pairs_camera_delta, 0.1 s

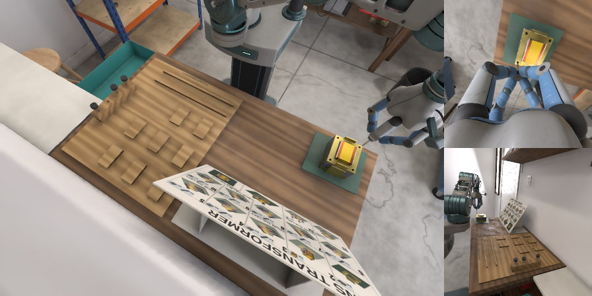R 402 -38 537, -1 42 91, -53 -77 35, 15, tips 0 -17 157, 17 0 157, 0 17 158, -18 0 157. Base. Camera 617, 1 -42 -91

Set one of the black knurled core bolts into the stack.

position x=+0 y=+0 z=+1 rotation rx=+0.0 ry=+0.1 rz=+0.0 grip=-15 thumb thumb_x=+0 thumb_y=+14 thumb_z=-8 index index_x=-24 index_y=+1 index_z=-15 middle middle_x=+0 middle_y=-26 middle_z=-16 ring ring_x=+23 ring_y=+0 ring_z=-13
